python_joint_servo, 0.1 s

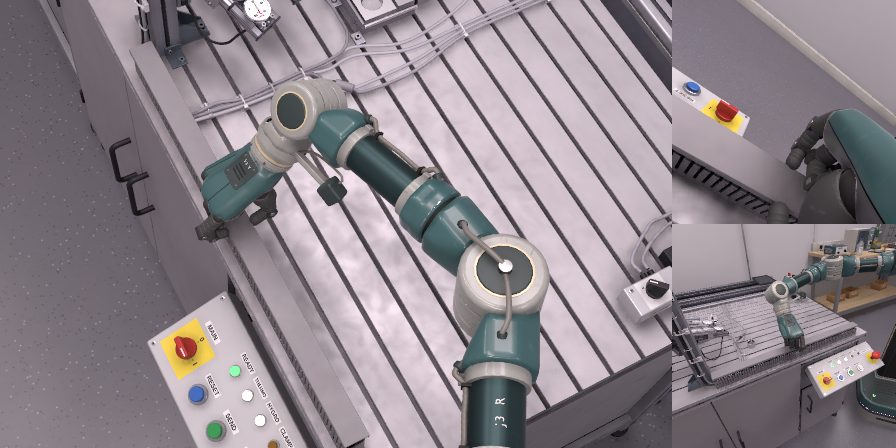R joints 68 83 -73 54 128 -77 -79, 450 -587 43, -2 3 -100, 72 70 1, 18, tips 16 23 106, 17 68 107, 6 45 64, -10 42 58, -22 41 52. Torso joints 579. Camera 215 21 1366, 8 -44 -89, -95 -29 6
arm.servo_j([1.184, 1.446, -1.276, 0.949, 2.235, -1.340, -1.379])
arm.gripper.move(0.018)
arm.move_thumb(0.016, 0.023, 0.106)
arm.move_index(0.017, 0.068, 0.107)
arm.move_middle(0.006, 0.045, 0.064)
arm.move_ring(-0.010, 0.042, 0.058)
arm.move_little(-0.022, 0.041, 0.052)
torso.move(0.579)

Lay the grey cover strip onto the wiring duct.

arm.servo_j([1.177, 1.439, -1.276, 0.933, 2.243, -1.344, -1.382])
arm.gripper.move(0.015)
arm.move_thumb(0.017, 0.025, 0.105)
arm.move_index(0.017, 0.064, 0.106)
arm.move_ring(-0.010, 0.041, 0.058)
arm.move_little(-0.022, 0.042, 0.052)
